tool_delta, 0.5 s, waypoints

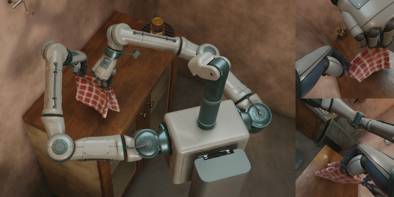R -145 1251 1034, -6 100 6, -54 2 -84, 0, tips 15 42 122, 22 56 121, 7 53 125, -8 29 64, -17 31 56. L -250 1250 1098, -1 100 -2, -54 -3 -84, 0, tips 17 -42 123, 23 -57 122, 6 -52 124, -8 -29 64, -17 -31 56. Camera 2358, 1 79 61, 100 -1 0

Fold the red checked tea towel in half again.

R498471491500501500501t504527486i499493497m498482490r500501499l501500501 L499471489499500500500t502471485i498510497m499515491r499499499l500500502
